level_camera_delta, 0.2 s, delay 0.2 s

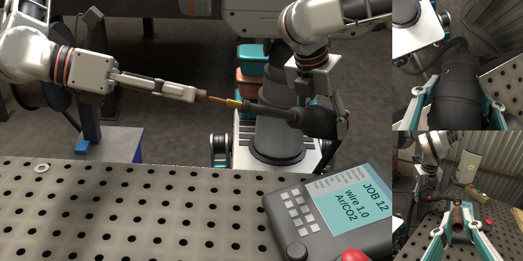R -23 343 603, 96 27 1, 14 -47 -87, 19. L 280 517 756, 32 94 10, 72 -17 -68, 71. Camera 627, 0 57 82, 100 1 0

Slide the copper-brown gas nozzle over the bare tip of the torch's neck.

R527507500478494500491 L500494501500500499490
